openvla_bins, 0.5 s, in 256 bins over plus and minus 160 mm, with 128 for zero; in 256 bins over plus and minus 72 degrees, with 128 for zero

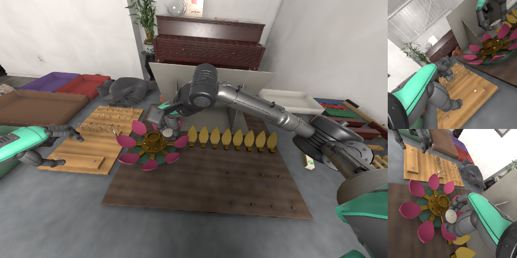R -80 13 419, -6 71 70, -74 -50 44, 31, tips 15 25 124, 24 71 125, 6 70 125, -10 43 56, -22 42 51. L -367 61 379, 10 37 92, -36 88 -32, 58, tips 15 -10 124, 24 -84 125, 6 -83 126, -10 -41 66, -21 -39 60. Base. Camera 428, 6 -71 -70

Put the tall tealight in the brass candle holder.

85 124 133 128 128 128 41 127 125 128 129 130 129 128 129 128 128 128 128 128 128 128 128 128 128 128 128 128 156 128 128 128 128 128 128 128 128 128 128 128 128 128 128 128 128 128 128
